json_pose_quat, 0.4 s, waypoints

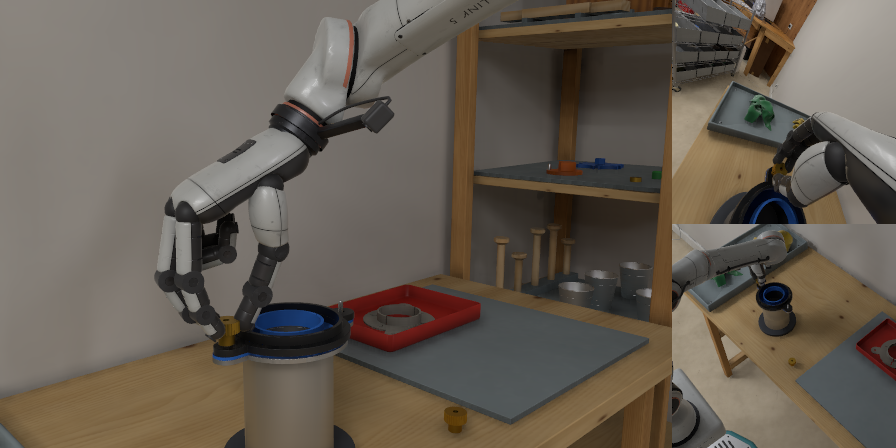R 594 230 187, 0 3 -100, 32 95 3, 11, tips 20 50 175, 34 82 178, 8 81 176, -14 57 86, -30 57 78. Base. Camera 27 574 404, 74 -64 -18, -65 -76 0
{"arm": {"position": [0.594, 0.230, 0.187], "rotation": [0.005, -0.164, -0.986, -0.015], "gripper": 0.011, "thumb": [0.020, 0.050, 0.175], "index": [0.034, 0.082, 0.178], "middle": [0.008, 0.081, 0.176], "ring": [-0.014, 0.057, 0.086], "little": [-0.030, 0.057, 0.078]}, "base": [0.000, 0.000, 0.000]}

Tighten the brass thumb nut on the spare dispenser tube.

{"arm": {"position": [0.592, 0.230, 0.187], "rotation": [-0.006, -0.404, -0.915, -0.020], "gripper": 0.000, "thumb": [0.025, 0.070, 0.168], "index": [0.032, 0.070, 0.173], "middle": [0.008, 0.075, 0.174], "ring": [-0.014, 0.059, 0.081], "little": [-0.030, 0.059, 0.074]}}
